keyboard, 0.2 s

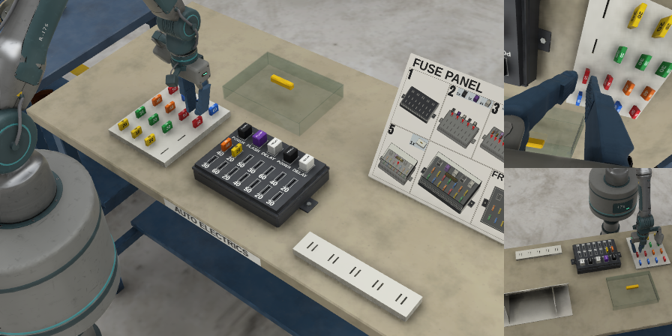R -241 1142 1399, 0 100 -1, -76 1 66, 19. Base. Camera 1221, -6 70 71, 100 8 0

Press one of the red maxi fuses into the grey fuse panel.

> a1 f11 w2
